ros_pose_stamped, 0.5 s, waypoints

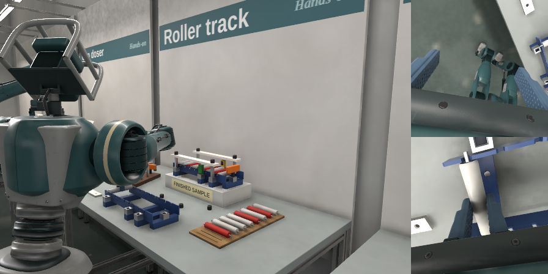R 480 88 63, 0 0 -100, -50 -87 -1, 21. L 362 361 338, 0 -1 -100, 29 -96 1, 110. Base. Camera -658 -664 468, 95 29 -13, 29 -96 1
right_pose: {position: {x: 0.4797, y: 0.0877, z: 0.0629}, orientation: {x: -0.966, y: 0.258, z: -0.001, w: 0.003}}
right_gripper: {position: 0.0208}
left_pose: {position: {x: 0.3624, y: 0.3614, z: 0.3381}, orientation: {x: 0.989, y: 0.149, z: -0.001, w: 0.003}}
left_gripper: {position: 0.1100}
base: {forward: 0.0000, left: 0.0000, turn_left: 0.000}

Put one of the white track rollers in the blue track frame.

right_pose: {position: {x: 0.4798, y: 0.0878, z: 0.0597}, orientation: {x: -0.966, y: 0.258, z: 0.000, w: 0.002}}
right_gripper: {position: 0.0000}
left_pose: {position: {x: 0.3623, y: 0.3613, z: 0.3382}, orientation: {x: 0.989, y: 0.149, z: -0.001, w: 0.003}}
base: {forward: -0.0001, left: -0.0001, turn_left: 0.000}
